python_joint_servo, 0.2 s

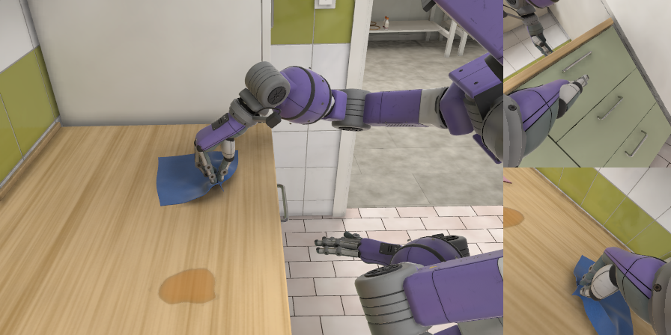R joints 93 45 -41 101 51 -84 28, 620 -214 919, 6 1 -100, 99 16 6, 0, tips 14 38 125, 22 51 126, 4 50 126, -12 47 122. L joints 93 -11 -131 110 -9 -105 118, 312 -166 682, 43 -18 -88, -82 33 -47, 28, tips 55 -104 75, 26 -140 101, 5 -154 102, -18 -145 97. Torso joints 315. Camera 538 534 1418, 0 -84 -54, -100 1 -2
right.servo_j([1.620, 0.780, -0.708, 1.759, 0.887, -1.458, 0.496])
right.gripper.move(0.000)
right.move_thumb(0.014, 0.038, 0.125)
right.move_index(0.022, 0.051, 0.126)
right.move_middle(0.004, 0.050, 0.126)
right.move_ring(-0.012, 0.047, 0.122)
left.servo_j([1.626, -0.192, -2.290, 1.912, -0.156, -1.830, 2.055])
left.gripper.move(0.028)
left.move_thumb(0.055, -0.104, 0.075)
left.move_index(0.026, -0.140, 0.101)
left.move_middle(0.005, -0.154, 0.102)
left.move_ring(-0.018, -0.145, 0.097)
torso.move(0.315)

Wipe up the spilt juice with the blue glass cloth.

right.servo_j([1.658, 0.654, -0.778, 1.763, 0.735, -1.544, 0.685])
right.move_thumb(0.016, 0.052, 0.120)
right.move_index(0.020, 0.042, 0.123)
right.move_middle(0.004, 0.047, 0.124)
left.move_index(0.026, -0.143, 0.097)
left.move_ring(-0.018, -0.145, 0.098)
